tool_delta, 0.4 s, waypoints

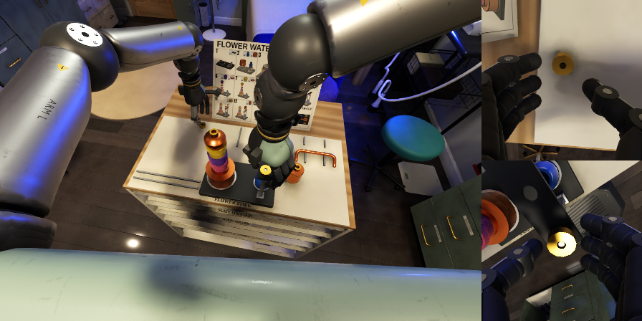R 60 433 244, 0 100 0, 77 0 -64, 37, tips 0 -28 145, 23 26 147, 0 27 146, -23 26 146. L -161 581 574, 0 100 0, -12 0 -99, 40, tips 0 30 145, 23 -28 147, 0 -28 146, -23 -28 147. Base. Head 3 58. Camera 1515, 0 85 53, 100 0 0

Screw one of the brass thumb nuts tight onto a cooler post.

R502503500500500396501t500500500i500500500m500500500r500500500 L500500500500500500501t500501500i500499500m500500500r500500500 B500500500
